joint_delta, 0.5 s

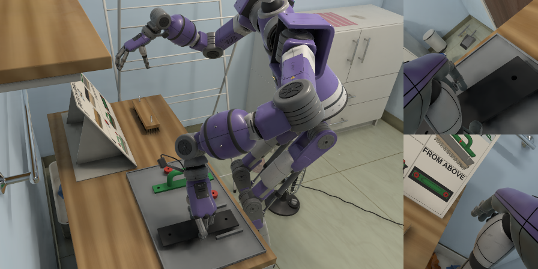R joints 54 35 -11 110 40 -83 8, 556 -234 137, 10 2 -99, 96 27 10, 96, tips 15 -12 123, 21 106 124, 4 106 125, -13 107 122. L joints 118 78 -124 100 54 -83 137, 381 526 22, 0 0 -100, 21 -98 0, 34, tips 16 -14 109, 15 -81 110, 6 -44 67, -10 -41 59. Torso joints 425. Base. Camera 484 1176 791, -13 -81 -58, -99 13 4

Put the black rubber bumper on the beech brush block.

Rt500500500i500500500m500500500r500500500 L511512510513501481488485t500493498i501508498m500499496r500498497 B500500500
